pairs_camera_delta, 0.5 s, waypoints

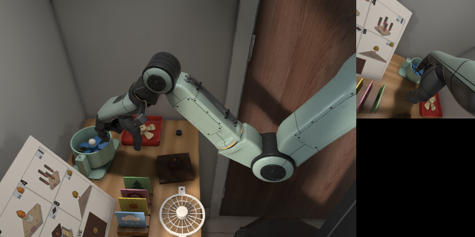R -159 63 726, -1 76 65, -95 -21 23, 53, tips 19 7 149, 19 105 150, 8 52 90, -13 48 80. Base. Camera 1426, 0 -76 -65

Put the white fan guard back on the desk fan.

position x=+87 y=+39 z=-42 rotation rx=-0.5 ry=-13.5 rz=-11.9 grip=+1 thumb thumb_x=+0 thumb_y=+0 thumb_z=+0 index index_x=+0 index_y=+0 index_z=+0 middle middle_x=+0 middle_y=+0 middle_z=+0 ring ring_x=+0 ring_y=+0 ring_z=+0 | base forward=+0 left=+0 turn_left=+0.0
